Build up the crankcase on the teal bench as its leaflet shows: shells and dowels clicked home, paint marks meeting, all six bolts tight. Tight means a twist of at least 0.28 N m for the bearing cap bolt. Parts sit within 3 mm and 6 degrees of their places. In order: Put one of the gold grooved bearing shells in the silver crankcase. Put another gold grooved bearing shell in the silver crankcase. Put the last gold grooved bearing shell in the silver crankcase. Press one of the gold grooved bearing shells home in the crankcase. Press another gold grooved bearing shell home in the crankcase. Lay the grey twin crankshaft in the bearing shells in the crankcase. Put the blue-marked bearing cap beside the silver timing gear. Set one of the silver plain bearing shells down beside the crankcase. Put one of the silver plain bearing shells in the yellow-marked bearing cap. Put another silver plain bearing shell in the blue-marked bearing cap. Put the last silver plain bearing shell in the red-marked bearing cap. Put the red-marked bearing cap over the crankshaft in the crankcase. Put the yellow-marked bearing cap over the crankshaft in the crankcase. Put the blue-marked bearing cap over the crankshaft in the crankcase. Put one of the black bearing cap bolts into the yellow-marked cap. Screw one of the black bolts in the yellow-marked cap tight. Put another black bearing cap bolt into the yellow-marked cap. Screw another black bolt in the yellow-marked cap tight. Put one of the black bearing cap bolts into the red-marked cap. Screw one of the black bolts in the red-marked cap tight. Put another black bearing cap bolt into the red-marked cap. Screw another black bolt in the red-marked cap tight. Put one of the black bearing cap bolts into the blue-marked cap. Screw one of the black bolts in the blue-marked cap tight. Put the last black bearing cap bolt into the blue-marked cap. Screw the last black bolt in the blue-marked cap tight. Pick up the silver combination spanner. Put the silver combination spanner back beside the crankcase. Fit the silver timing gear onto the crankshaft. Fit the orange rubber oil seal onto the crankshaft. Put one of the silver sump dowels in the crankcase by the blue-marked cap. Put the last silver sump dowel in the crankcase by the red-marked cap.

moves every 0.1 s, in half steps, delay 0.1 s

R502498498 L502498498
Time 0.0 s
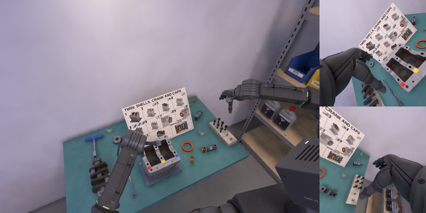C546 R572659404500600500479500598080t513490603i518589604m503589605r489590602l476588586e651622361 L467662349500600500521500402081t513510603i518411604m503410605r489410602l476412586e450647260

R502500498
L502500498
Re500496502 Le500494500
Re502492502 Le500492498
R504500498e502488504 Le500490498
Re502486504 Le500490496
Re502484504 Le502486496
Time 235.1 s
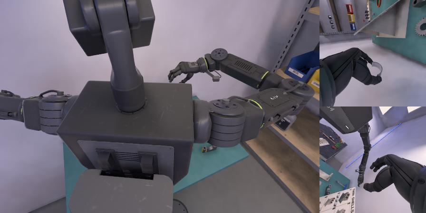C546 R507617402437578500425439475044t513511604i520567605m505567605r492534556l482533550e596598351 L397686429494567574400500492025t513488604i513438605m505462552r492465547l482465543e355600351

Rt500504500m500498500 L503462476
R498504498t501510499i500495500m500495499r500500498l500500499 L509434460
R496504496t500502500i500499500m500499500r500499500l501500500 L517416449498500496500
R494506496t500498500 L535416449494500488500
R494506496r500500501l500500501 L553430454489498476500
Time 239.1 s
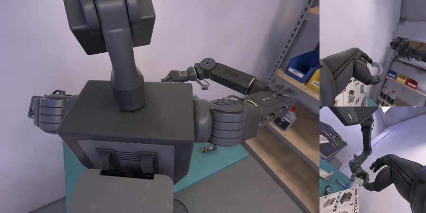C546 R498629402437577500425439475039t513513604i520565605m505565605r492534556l482533550e591606356 L481646403599512504498549413025t513488604i513438605m505462552r492465547l482465543e372620368

R494504496 L522482493475500473500t500488498r499499499e522518511
L516484494481500479500
R496502496 L512488496488500484500
hold
L504496496
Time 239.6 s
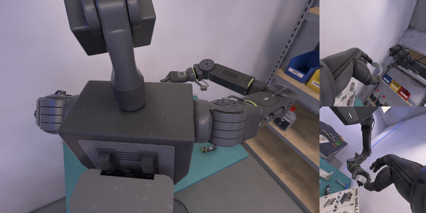C546 R497630402437578500425439475039t513513604i520565605m505565605r492534556l482533550e591607356 L485642402600495503505535406025t512488604i513438605m505462552r491464547l482465543e376624369

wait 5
L498500498
hold
hold
hold
B500498503
B500491514
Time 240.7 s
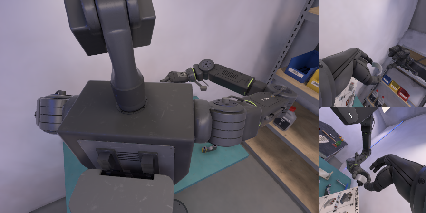C546 R497630402437578500425439475039t513513604i520565605m505565605r492534556l482533550e591607356 L485642402600494503505534406025t512488604i513438605m505462552r491464547l482465543e377624369

B499481528
B499472542
B500464554
L508498496 B501458564
B501454570
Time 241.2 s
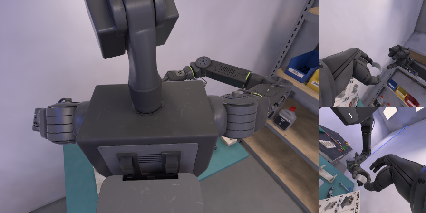C546 R495630402437578492428439466039t513513604i520565605m505565605r492534556l482533550e595607368 L484642401599494515516534408025t512488604i513438605m505462552r491464547l482465543e381625356

L500500500498500500500 B501452573
B501452573
B500454569
B500459562
B500466553
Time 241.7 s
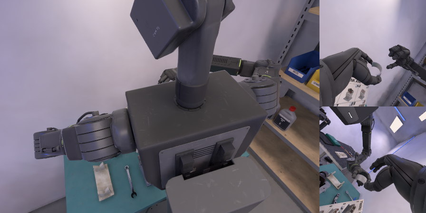C546 R494630404442577476440439448039t513513604i520565605m505565605r492534556l482533550e598607397 L483642400591495541540534415025t512488604i513438605m505462552r491464547l482465543e395624328

B500474541
B500482527
B500492512
Lt502488499
hold
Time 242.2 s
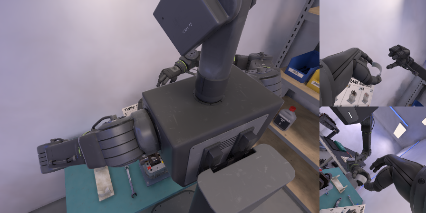C546 R493630405445577468448439441039t513513604i520565605m505565605r492534556l482533550e597607412 L483642399585495553551534421025t512488604i513438605m505462552r491464547l482465543e405624316

hold
hold
hold
hold
hold
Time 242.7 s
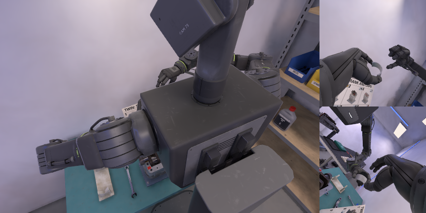C546 R493630404445577468447439441039t513513604i520565605m505565605r492534556l482533550e597607411 L483642399585495552551533421025t513488605i513438605m505462552r491464547l482465543e405624316

hold
hold
hold
R500504494504504504500
R500510488508508510500
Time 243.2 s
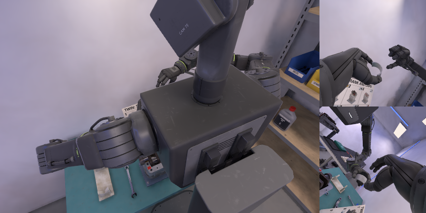C546 R493630404445578468447439441039t513513604i520565605m505565605r492534556l482533550e597607411 L482642399585495552551534421025t513488605i513438605m505462552r491464547l482465543e405624316

R497516482513514518500
R495522476517518524500
R491528474519520525500
R487532476517518522500
R483530482512512516500
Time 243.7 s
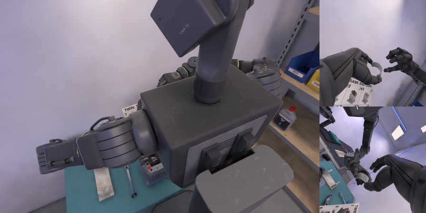C546 R491634401432572482449438441039t513513604i520565605m505565605r492534556l482533550e602611407 L483642399585495552551534421025t513488605i513438605m505462552r491464547l482465543e405624316

R482524489
R484518492
R486512496
R492508496
hold
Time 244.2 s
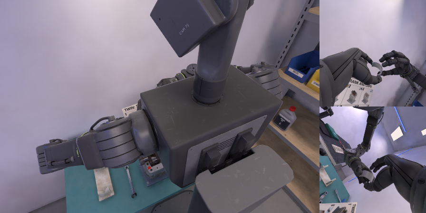C546 R488638400428569488450437440039t513513604i520565605m505565605r492534556l482533550e601615406 L482642399585495552551533421025t513488605i513438605m505462552r491464547l482465543e405624317

hold
hold
Rt500503500i500497500m500498500 Lt500487498
Rt500505500i500495500m500495500
Ri500495500
Rt500504500i500495500m501495500
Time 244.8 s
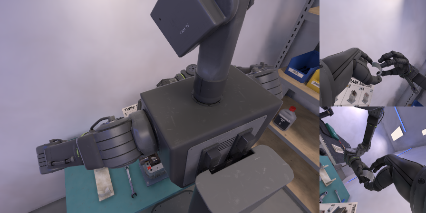C546 R487639400428569488450437440035t513515604i520562605m505563605r492534556l482533550e601616406 L483642399585495552551533421025t512488605i513438605m505462552r491464547l482465543e405624317

Rt500504500i500495500m501495500
Ri500495500m500495500
Rt500503500i500495500m500495500
Rt500504500i500495500m500495500
Ri500495500m500495500
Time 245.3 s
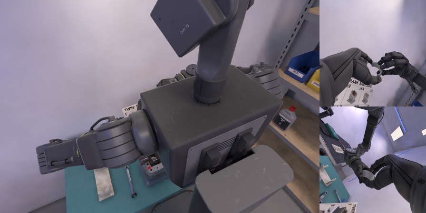C546 R487639400428569488450437440023t513520604i520556605m505556605r492534556l482533550e601616406 L483642399585495552551534421025t512488604i513438605m505462552r491464547l482465543e405624317

Rt500504500m500495500
Rt500502499i500498499m500499499
Rt500507498i499497498m500498498r500500498l500500499
Rt501512497i499495498m499496497l501500498
Rm499495498r500500497
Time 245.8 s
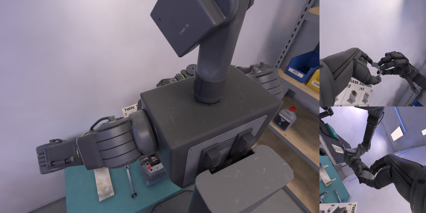C546 R487639400428569488450437440017t513523604i520552605m506553605r492534555l482533550e601616406 L483642399585495552551534421025t511487604i513438605m505462552r491464547l482465543e405624317

Ri499494498l501500498
Rm500494498r500500498l500500498
Rr500500498l500500498
Rr500500498l500500498 Lt502488498
hold
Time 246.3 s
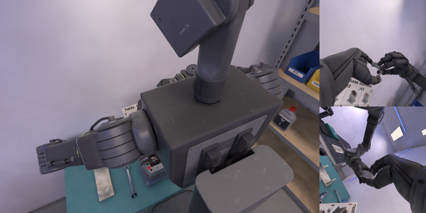C546 R487639400428569488450437440016t513524604i520552605m505552605r492534552l482533547e601616406 L483642399585495552551533421025t511487604i513438605m505462552r491464547l482465543e405624317

Rr500500498l500501498
hold
Ri499494499m500495498r500500498l500501498
hold
hold
Rr500501499l500501499
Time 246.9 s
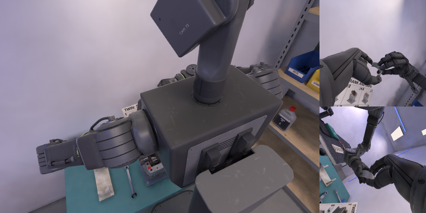C546 R487639400428569488450437440016t513524604i520552605m506552605r492534548l482534543e601616406 L483642399585495552551534421025t512488604i513438605m505462552r491464547l482465543e405624317

hold
Lt501493500i501507499
Lt500499500i500501500
Rt500511497r499501499 Lt500501500i500499500
Lt500501500i500498500
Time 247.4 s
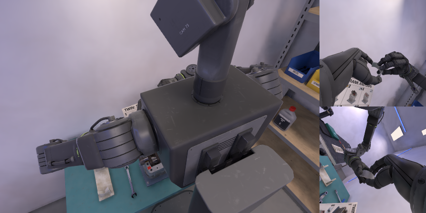C546 R487639400428569488450437440015t513524604i519552605m506552605r492535548l482535543e601616406 L483642399585495552551534421027t512489605i513437605m505462552r491464547l482465543e405624317

Lt500502500i500498500
Rt501511497i500494498m499494498r500501500 Lt500502500i500498500
Rt501505499i500497499 Lt500507500i500491500m500501503r500500501l500501502
Rm500498500 Li500490500m500500505r500502505l500501503
Ri500498500m500498500 Lt500504500i500493500m500500506r500501504
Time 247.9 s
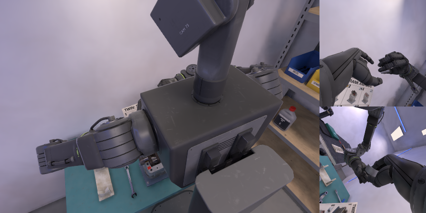C546 R487639400428569488450437440000t513534602i519545604m505546603r492536547l482535543e601616406 L483642399585495552551534421035t512494605i513430606m505463554r491464548l482466544e405624316

Rt500503499i500498500m500498500 Lm500500505l501501504
Rt500503499i500497500m500498500 Lm500501504r501502503
Rm500498500 Lm500501503r501502503l501501503
Rt500503499m500498500 Lm500500502
Rt500504499i499497499m500498500 Lr500500501
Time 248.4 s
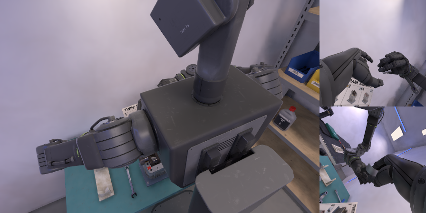C546 R487639400428569488450437440000t513535602i519544604m505544603r492536547l482535543e601616406 L483642399585495552551534421039t512496605i513426605m505463561r492467553l482467549e405624317

Lm500500501r500499501
Rm500498499
Rt500496502i501502501m500502501r500498508l501497507
Rt500500501i500499500m500500501r500498507l501498506 Lr500500501
Rt501504499i500499499m500499500r500500502l500499502
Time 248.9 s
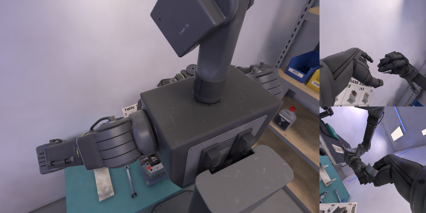C546 R487639400428569488450437440000t513534603i519544605m505544604r492534551l482533546e601616406 L483642399585495552551534421039t512496605i513426605m505464562r492466555l483468549e405624317

Rt500504499m500499499r500500498l500500498
Rt500501500i500499500m500499500l500500498
Rt500499500r500500498l500501498
Ri500501500m500502500r500501499l500501499 L498500496
Rt500499500i500502500m500503500 L494500494502502498500
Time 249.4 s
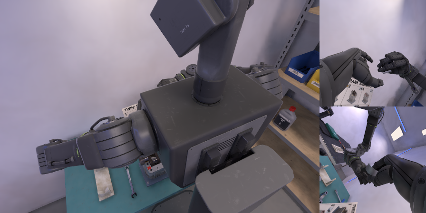C546 R487639400428569488450437440000t513534603i520544605m505543604r492534550l482534545e601616406 L483642399585495552551534421039t512496605i513426605m505464562r492467555l483468549e405624317

Rt500499501r500500501l500500501 L492498492506508496500
Rt500501500m500501500l500500502 L492498494512512492500
Rt501506498i500498499m500498499l500500501 L494496494516516490500
Rt501505498r500501498l500500499 L496496496516518488500
Rt500503499i500497500 L496496496516518486500
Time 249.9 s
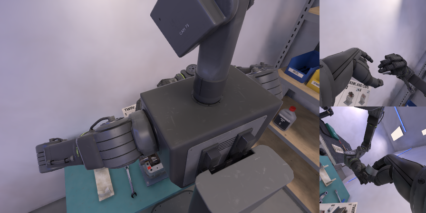C546 R487639400428569488450437440000t513536603i520545604m505545604r492535551l482534546e601616406 L481642398588487546547536420039t512496605i513426605m505464562r492467555l483468549e405624317

Ri499496500m500496500l500501498 L496496496516518488500
Rr500501498 L496496496516518488500
Rt500501500i499498499m500498500 L496496498518518487500
Rt500501500i500499500r499500500 L496496498518518487500
Rt500500501i500503500m500503500r500499501l501499501 L498496498518518487500
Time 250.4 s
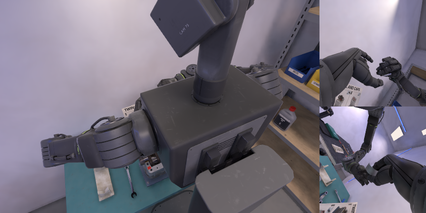C546 R487639400428569488450437440000t513534603i519543605m505542604r492536548l482535544e601616406 L480641397591475532540542419039t512496605i513426605m505464562r492467555l483468549e406624321

Rt500499500r500499502l501499502 L498496498516518488500
Rt500499500m500503501r500499503 L500496498516518488500
Rt500498500m500502501r500499503l500499502 L502496498516518488500
Ri501501500r500499503l500499502 L504494498516518488500e523518523
L508492500516518488500
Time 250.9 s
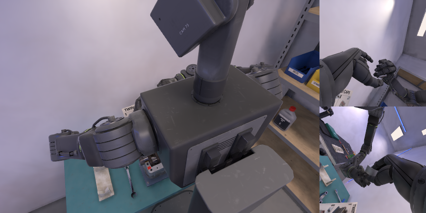C546 R487639400428569488450437440001t513533604i519546605m505546605r492534551l482533546e601616406 L480640397592463516534548419039t512496605i513426605m505464562r492467555l483468549e409626327

Rt500501500 L514488500514516490500e524522515
Rt500503499i500499500m500499499 L520488499510512492500
Rt500504499r500501499l500501499 L522488499e516520502
Rt500503499i499495500m500496499r500501498 L520490499
L516490498
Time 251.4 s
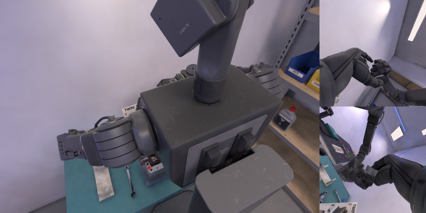C546 R487639400428569488450437440000t513535603i520546605m505545604r492534552l482533547e601616406 L483638397590457505529552420039t512496605i513426605m505464562r492467555l483468549e413629330

Rt500500501i500497500
Rt500499500m500499500
Ri500503500m500503501r500500501
Ri500504500r500499501l500499501
Rm500503500r500499502
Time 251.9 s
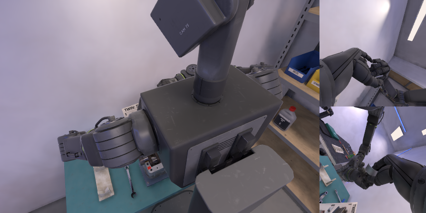C546 R487639400428569488450437440000t513533603i520544605m505544605r492535552l482534547e601616406 L484637397590457505530552420039t512496605i513426605m505464562r492467555l483468549e414630330

Rt500499501m500502500
Rl501500501
Rt500501500i500499500m500499500
Rm500499500
Rt500501500
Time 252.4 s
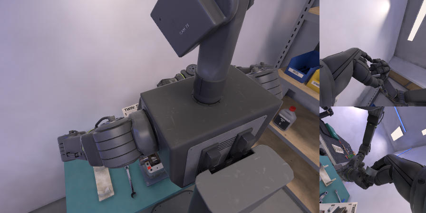C546 R487639400428569488450437440001t513533604i520546605m505546605r492534553l483533548e601616406 L484637397590457505530552420039t512496605i513426605m505464562r492467555l483468549e414630330

Ri500497500m500497500
hold
L500498500502504502500
Rr500500501 L500498500504510504500e506502506
Rl500500501 L500500502508516506500e508504508
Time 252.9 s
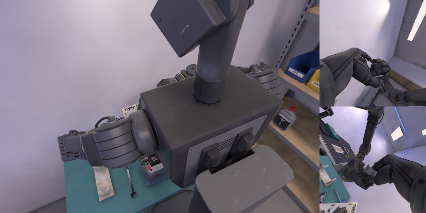C546 R487639400428569488450437440000t513533604i520543605m505543605r492534553l483533548e601616406 L484637397590457504528553420039t512496605i513426605m505464562r492467555l483468549e414630330

L500500504510520506500e512508512
L498500504512522508500e512506516
L498498504510524508500e515506518
L498498502510522506500
L500500502508518506500e512502516
